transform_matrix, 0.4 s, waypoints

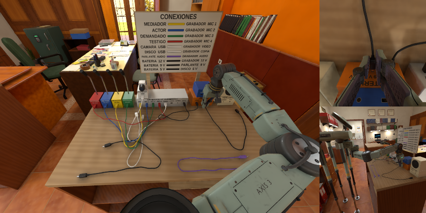R 787 -283 50, 24 1 -97, -5 100 0, 12. Base. Head 0 41. Camera 240 0 508, 75 0 -66, 0 -100 0
matrix: -0.969 -0.055 0.242 0.787 -0.054 0.999 0.010 -0.283 -0.242 -0.004 -0.970 0.050; gripper: 0.012
base: 0.000 0.000 0.000
head: 0.001 0.719

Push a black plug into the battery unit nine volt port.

matrix: -0.969 -0.055 0.243 0.791 -0.054 0.998 0.009 -0.283 -0.243 -0.004 -0.970 0.050; gripper: 0.008
